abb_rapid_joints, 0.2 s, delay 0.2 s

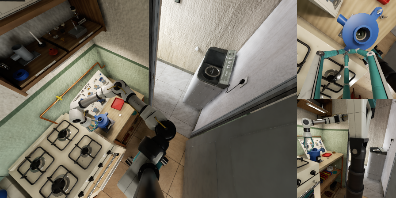R joints 89 12 -107 72 -86 74 45, 550 56 964, -1 0 -100, -97 -25 0, 12, tips 0 -12 199, 10 7 199, -11 7 199. Torso joints 479. Base. Camera 18 -56 1984, 28 -36 -89, -78 -62 0
MoveAbsJ [89.2,12.4,-106.5,72.3,-85.6,73.9,44.8], vmax, fine, tool0;
g_MoveTo 11.8;
Set_thumb [0.0,-12.2,199.2];
Set_index [9.8,6.6,199.2];
Set_middle [-11.1,6.5,199.1];
Set_torso [478.8];
Set_base [0.0,0.0,0.0];

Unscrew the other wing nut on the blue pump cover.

MoveAbsJ [89.2,12.2,-106.4,72.1,-85.7,74.1,-14.4], vmax, fine, tool0;
g_MoveTo 0.0;
Set_thumb [0.0,0.2,195.3];
Set_index [-2.7,-5.3,193.2];
Set_middle [3.3,-1.4,193.2];
Set_torso [476.8];
Set_base [0.1,-0.1,0.0];
